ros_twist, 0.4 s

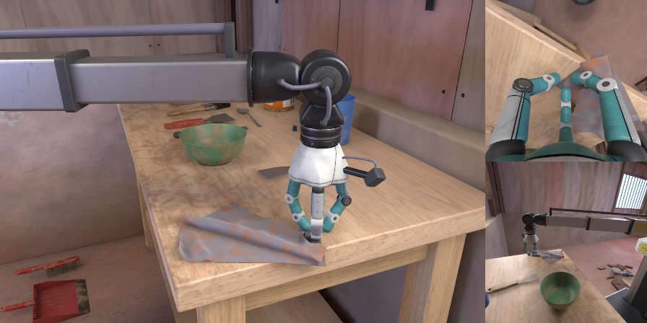R 871 -381 15, 0 -1 -100, -100 0 0, 20, tips 0 -19 147, 16 8 146, -15 8 146. Camera 575 -876 378, 30 87 -39, 94 -34 -3

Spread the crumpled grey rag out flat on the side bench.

twist: {linear: {x: 0.007, y: -0.005, z: 0.000}, angular: {x: 0.02, y: 0.00, z: 0.73}}
gripper: {position: 0.026}
thumb: {thumb_x: 0.000, thumb_y: 0.000, thumb_z: 0.000}
index: {index_x: 0.000, index_y: 0.001, index_z: 0.002}
middle: {middle_x: -0.003, middle_y: 0.002, middle_z: 0.001}
